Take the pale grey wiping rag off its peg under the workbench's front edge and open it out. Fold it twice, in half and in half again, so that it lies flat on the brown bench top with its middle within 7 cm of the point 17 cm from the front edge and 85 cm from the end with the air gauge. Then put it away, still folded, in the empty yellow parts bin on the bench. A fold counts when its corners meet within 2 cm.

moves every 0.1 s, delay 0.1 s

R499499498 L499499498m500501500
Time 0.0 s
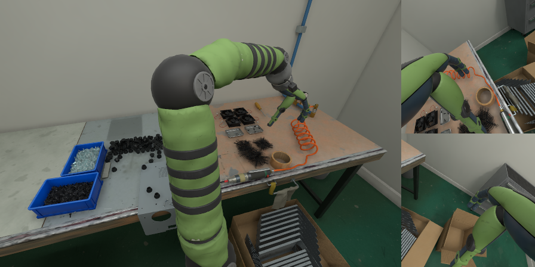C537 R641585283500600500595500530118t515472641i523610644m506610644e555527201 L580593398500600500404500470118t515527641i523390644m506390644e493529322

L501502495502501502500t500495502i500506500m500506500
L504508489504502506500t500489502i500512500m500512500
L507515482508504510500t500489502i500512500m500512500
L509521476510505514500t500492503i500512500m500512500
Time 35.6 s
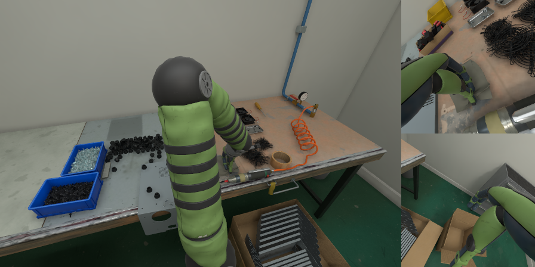C537 R641584283500600500595500530118t515472641i523610644m506610644e555527201 L532659395503599490529490405009t515471646i523448643m506448643e492531327

Lt500495500i500503501m500504501
Li500504500m500505500
Lt500495500i501504501m500505500
Li501504501m500505500
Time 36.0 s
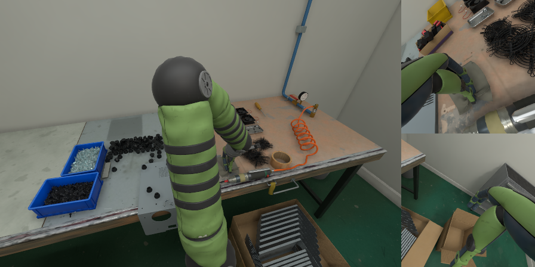C537 R641584283500600500595500530118t515472641i523610644m506610644e555527201 L532659395504599490529490405001t515469646i523453643m506453644e492531327

Lt500501500i500505500m500505500
Lt500499500i499501499m500501499
Lt501493500i499502498m500501498
Lt501488499i499504497m500502498
Lt501488500i499505498
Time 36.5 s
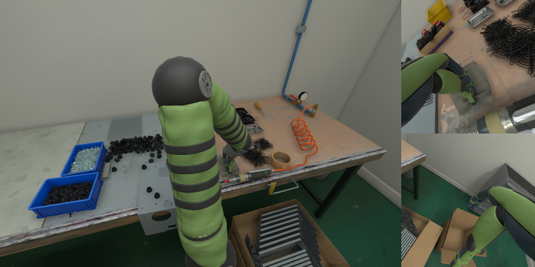C537 R641584283500600500595500530118t515472641i523610644m506610644e555527201 L532659395504599490529489405000t515470646i523456643m506456643e492531327

hold
hold
L497490503497497500500
L495480508494495499500
L494471513491493497500t501489499
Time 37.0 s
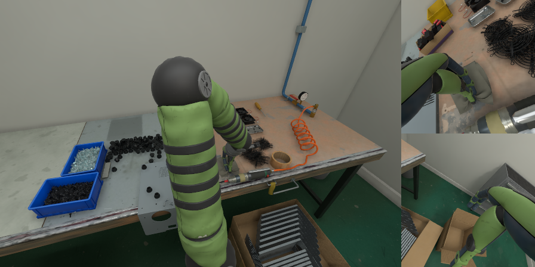C537 R641584283500600500595500530118t515472641i523610644m506610644e555527201 L531658395504599488531487406000t514469647i523456644m506456644e492531327

L493470514488494495500
L492476517484495494500
L491484520482498493500
L491496524484500494500
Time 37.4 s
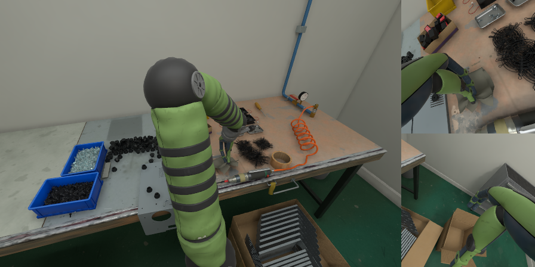C537 R641584283500600500595500530118t515472641i523610644m506610644e555527201 L529648400511596473537471412000t514469646i523456644m506456644e489531325

L491506526489501495500
L491513522496500498500
L492516516501500500500
L495517510506500502500
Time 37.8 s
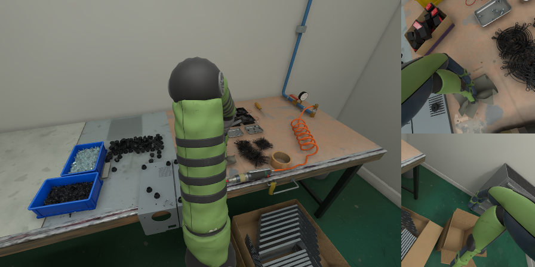C537 R641584283500600500595500530118t515472641i523610644m506610644e555527201 L526651408516591462535458416000t514469646i523456644m506456644e498533333

L497517506508500503500
L498512502
hold
hold
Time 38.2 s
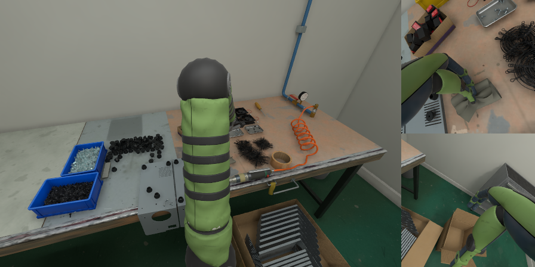C537 R641584283500600500595500530118t515472641i523610644m506610644e555527201 L525656411513594468536465413000t514469646i523456644m506456644e502534335

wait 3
Lt501495500i499500499m500498499
Lt501504501i500490500m500489500
Lt501511500i500483500m500484500
Lt500513500i500484500m500486500
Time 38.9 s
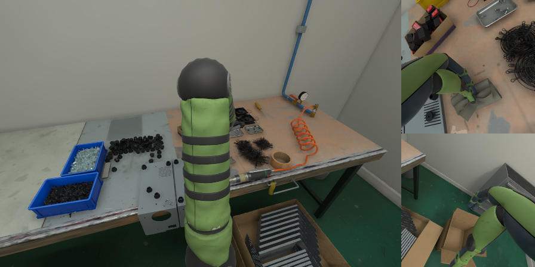C537 R641584283500600500595500530118t515472641i523610644m506610644e555527201 L525656411513594468536466413001t515468646i523453643m506452643e502534335

Lt500508500i500491501
Li500498500m500497500
hold
hold
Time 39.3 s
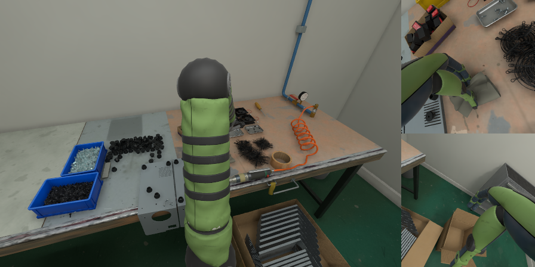C537 R641584283500600500595500530118t515472641i523610644m506610644e555527201 L525656411513594468536466413027t515480647i523438644m506438643e502534335

L499497501502500500500
L498495503503500501500
L498494505505500502500
L497493505505500502500
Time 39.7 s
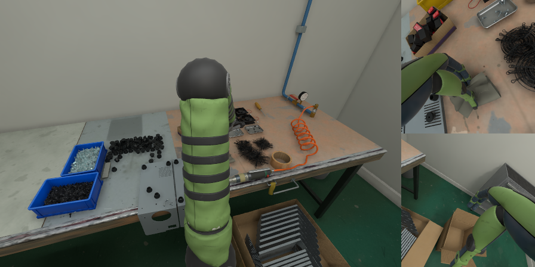C537 R641584283500600500595500530118t515472641i523610644m506610644e555527201 L524656411513594470536467413027t515480647i523438643m506438643e501534335

L497494506505500502500
L497494507505500502500
L496495510506500502500
L495495512507500502500
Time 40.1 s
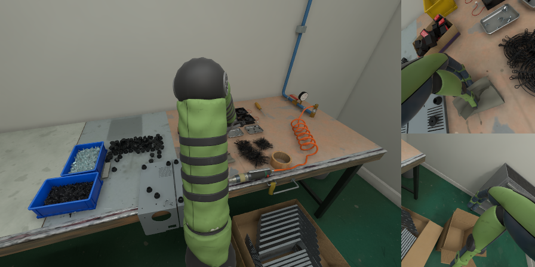C537 R641584283500600500595500530118t515472641i523610644m506610644e555527201 L523654414510596475537473411027t515480647i523438643m506438643e500533334

L494496514508500503500
L494496514508501503500
L494494513508503503500
L494491510507507502500
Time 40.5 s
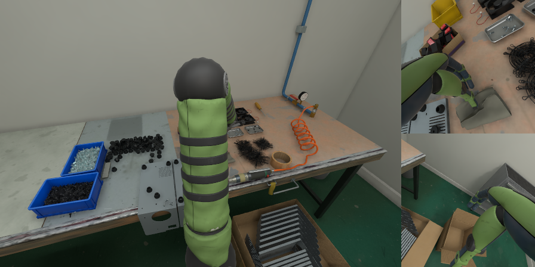C537 R641584283500600500595500530118t515472641i523610644m506610644e555527201 L521653420507598484537482409027t515480647i523438643m506438643e500533334

L494487507505513501500
L493484504504518501500
L494483503503521500500
L494485501502522500500
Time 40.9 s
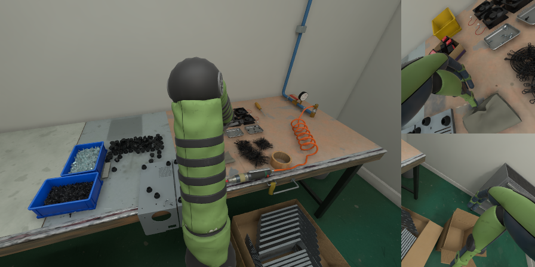C537 R641584283500600500595500530118t515472641i523610644m506610644e555527201 L519650423503599490525489404027t515480647i523438643m506438643e497533332

L495488499501522500500
L495491497501522500500
L496493495500522500500e477502496
L495494495500523500500
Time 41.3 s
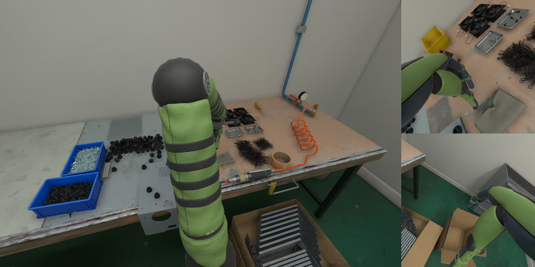C537 R641584283500600500595500530118t515472641i523610644m506610644e555527201 L517645424500600491498491400027t515480647i523438643m506438643e490532329

L496495495500523499500
L495495495500523499500
L496495495500522500500
L496495495500522500500
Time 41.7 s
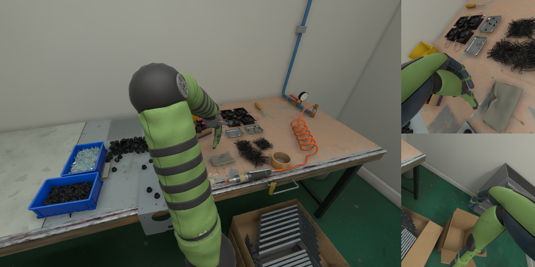C537 R641585283500600500595500530118t515472641i523610644m506610644e555527201 L516644422498600492470492405027t515480647i523438643m506438643e479535328

L496495495500522500500
L495495495500522500500
L495495495500523500500
L496495495500523500500
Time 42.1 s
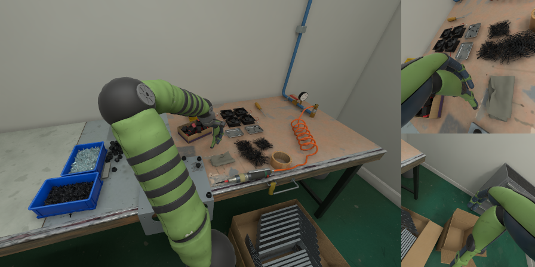C537 R641584283500600500595500530118t515472641i523610644m506610644e555527201 L514642421495600493446491417027t515480647i523438643m506438643e463542329

L496495495500522499500
L495495495500522500500
L495495495500522500500
L496494496500522500500
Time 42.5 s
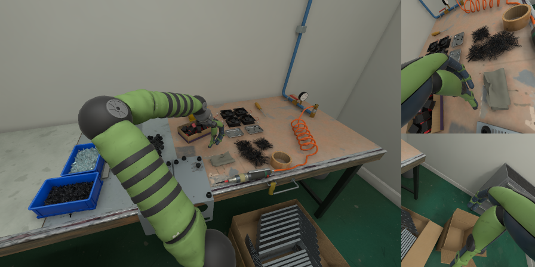C537 R641584283500600500595500530118t515472641i523610644m506610644e555527201 L513641419493600495425492435027t515480647i523438643m506438643e448553331

L496494496500522500500
L496494496500521500500
L497495495500519500500
L498496496499515500500
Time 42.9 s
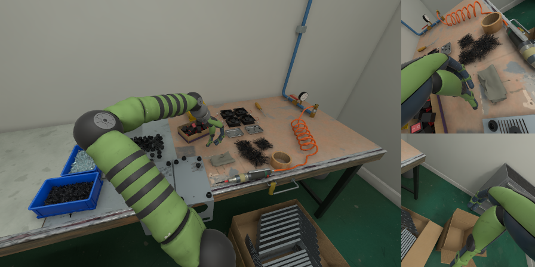C537 R641584283500600500595500530118t515472641i523610644m506610644e555527201 L511639418492600497410491458027t515480647i523438643m506438643e440564335

L498498497499509500500
hold
L499499499
hold
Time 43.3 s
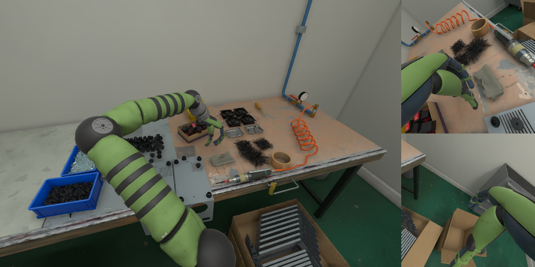C537 R641584283500600500595500530118t515472641i523610644m506610644e555527201 L510639417492600497405491471027t515480647i523438643m506438643e437568337

hold
L510506499500497500500
L521513499500495500500
L532521499501493500500e517492514
L536525500501492500500
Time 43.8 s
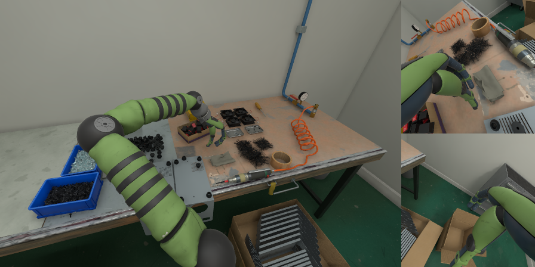C537 R641584283500600500595500530118t515472641i523610644m506610644e555527201 L513641418492600497406491468027t515480647i523438643m506438643e439567338

L533525500501493500500
L527523500500494500500
L517521499
L509520499
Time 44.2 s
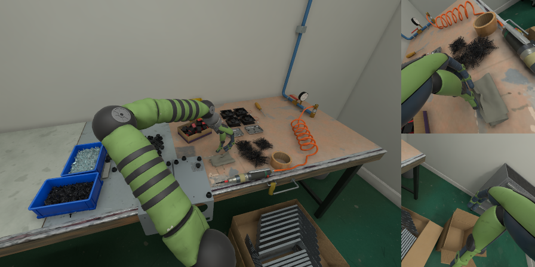C537 R641585283500600500595500530118t515472641i523610644m506610644e555527201 L525650418492600496409491460027t515480647i523438643m506438643e446564344

L502520499
L500518499
L500512499
L500503499
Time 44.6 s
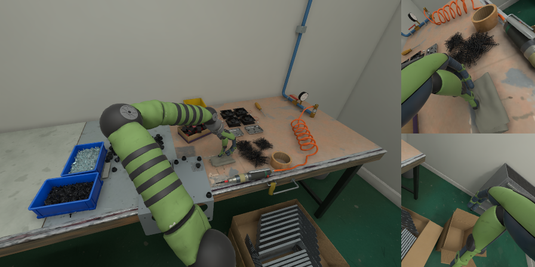C537 R641585283500600500595500530118t515472641i523610644m506610644e555527201 L527658418492600496409491459027t515480647i523438643m506438643e448565347

L500489499
L497479498i500499501
L487476493
L476480488
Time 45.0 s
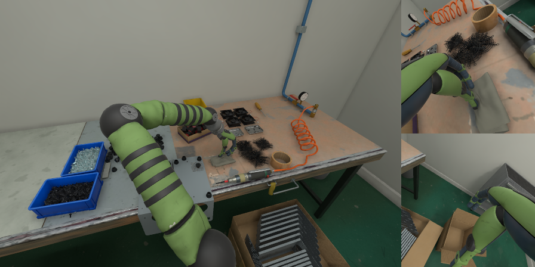C537 R641585283500600500595500530118t515472641i523610644m506610644e555527201 L527656418492600496409491459027t515480647i523438644m506438643e448564346

L471491485
L475500487
L484509490500500500500
L492515495
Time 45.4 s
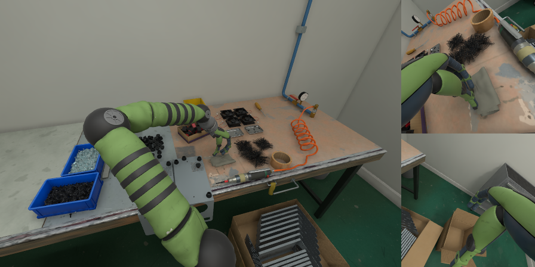C537 R641585283500600500595500530118t515472641i523610644m506610644e555527201 L519652414492600496409491459027t515480647i523438644m506438643e442564338

L497518497
L499517499
L500511499
L500502499
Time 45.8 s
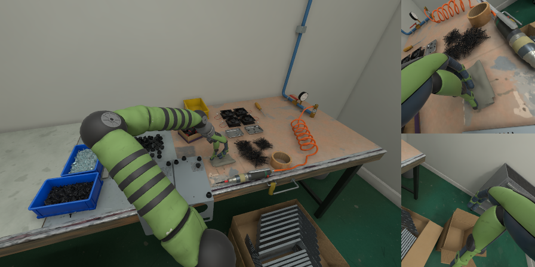C537 R641585283500600500595500530118t515472641i523610644m506610644e555527201 L517658413492600496409491459027t515480647i523438644m506438643e441565338

L499489499
L498477500
L494464502i500499500
L488460503e493498487
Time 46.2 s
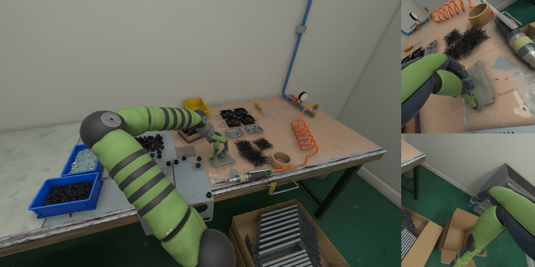C537 R641585283500600500595500530118t515472641i523610644m506610644e555527201 L517656413492600496409491459027t515481647i523438644m506438643e441565338

L486464504
L486472505
L492483503
hold
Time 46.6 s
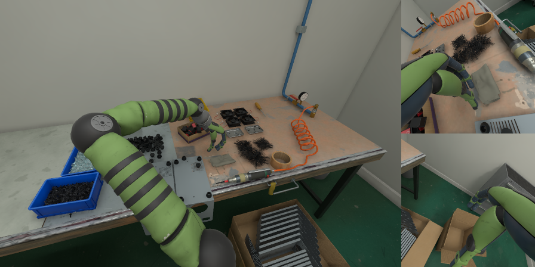C537 R641585283500600500595500530118t515472641i523610644m506610644e555527201 L512643414492600497409491459028t515481647i523438644m506438643e439564333

hold
hold
L502508492500501500500
L504516485500503500500
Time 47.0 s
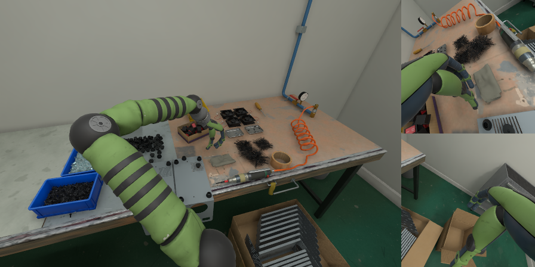C537 R641585283500600500595500530118t515472641i523610644m506610644e555527201 L511641415492600496409491459028t515481647i523438644m506438643e438564333

L504522481500504500500
L504523483500504500500
L503521488500503500500
L502519492
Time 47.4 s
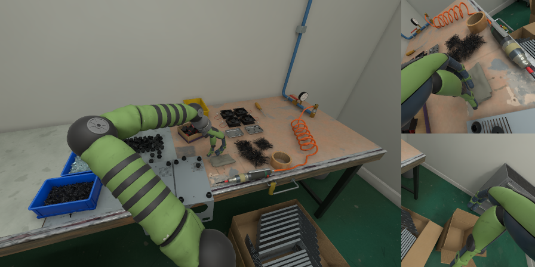C537 R641585283500600500595500530118t515472641i523610644m506610644e555527201 L513649409492600497408491463028t515481647i523438644m506438643e437565332

L501517496
L501517497
L500517499
L500515499
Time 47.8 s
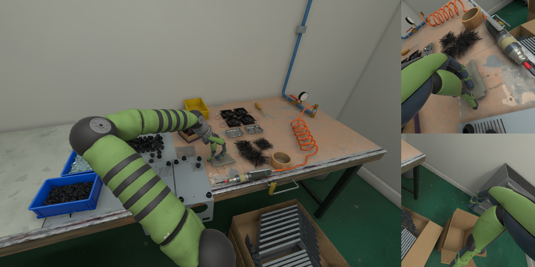C537 R641585283500600500595500530118t515472641i523610644m506610644e555527201 L514656408492600497407491464028t515481647i523438644m506438643e437566334

L500510499
hold
hold
Lm500499502
hold
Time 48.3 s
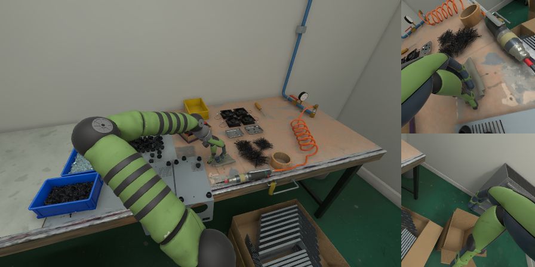C537 R641585283500600500595500530118t515472641i523610644m506610644e555527201 L514659408492600497407492464026t515481647i523439643m506439643e437568335

Lt500497500i500501501m500500501
Lt500495500i500503501m500504501
Li500503501
Lt500495500i500504501m500504501
Lt500496499i500504500m500504500
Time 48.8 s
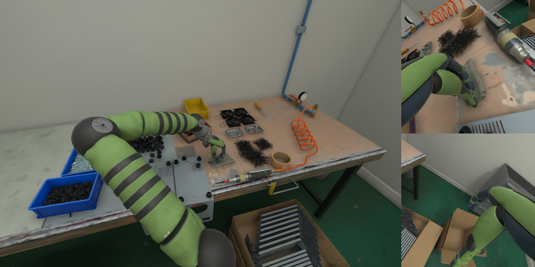C537 R641585283500600500595500530118t515472641i523610644m506610644e555527201 L514659408492600497407492464017t515476647i523443644m506444643e437568335

Lt500496499i500504500m500504500
Lt500495499i501504500m500504500
Lt500495500i501503501m500504501
Lt500495500i500504501m500504501
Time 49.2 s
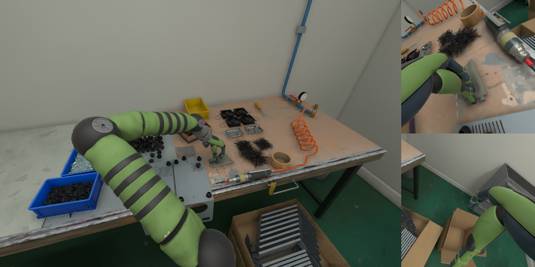C537 R641585283500600500595500530118t515472641i523610644m506610644e555527201 L514659408492600497407492464005t515469646i523449643m506449643e437568335

Lt500495499i500504500m500504500
Li500505500m500505500
Lt500495499i500505500m500505500
Lt499500500i500501500m500505500
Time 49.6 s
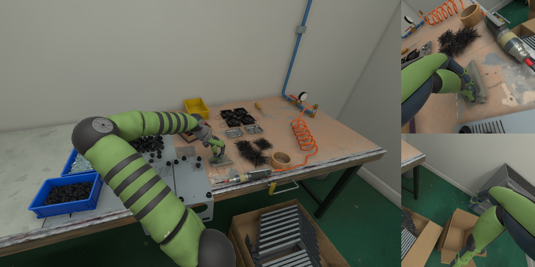C537 R641585283500600500595500530118t515472641i523610644m506610644e555527201 L514659408492600497407492464000t515466646i523454644m506453644e437567335

Lt500499500i499501499m500501499
Lt500494500i499503499m500501499
Lt500490499i499506498m500502498
Lt501488499i499507497m500503498
hold
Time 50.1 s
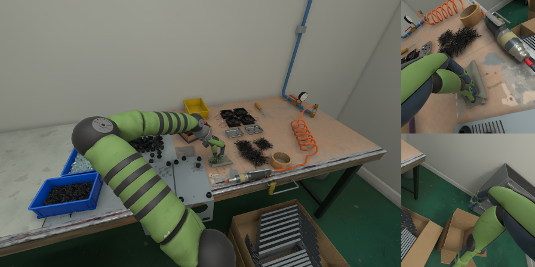C537 R641585283500600500595500530118t515472641i523610644m506610644e555527201 L514659408492600497407491464000t515467646i523456644m506455644e437567335

hold
Li498504498
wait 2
L499491499502500496500t501489499
L499480499503500492500
L499470499504500488500
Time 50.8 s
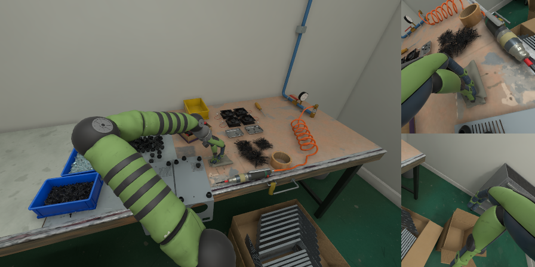C537 R641585283500600500595500530118t515472641i523610644m506610644e555527201 L514659408493600497407492464000t515466646i523457643m506454643e436568335

L500469499504500488500
L500478499
hold
L500497499500500499500
